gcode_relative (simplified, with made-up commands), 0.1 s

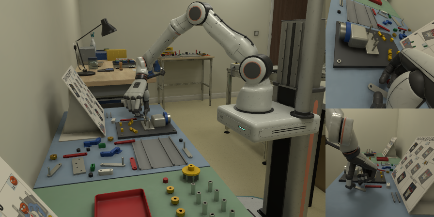R 484 -333 826, -9 8 -99, 65 76 0, 11, tips 25 44 154, 25 90 157, 9 62 105, -14 57 94, -31 55 84. Base. Camera 804 1018 1264, -29 -92 -28, -95 31 -2

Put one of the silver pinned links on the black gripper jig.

G91 G1 X0.0 Y0.2 Z-1.2 A0.0 B0.0 C0.0 S10.5
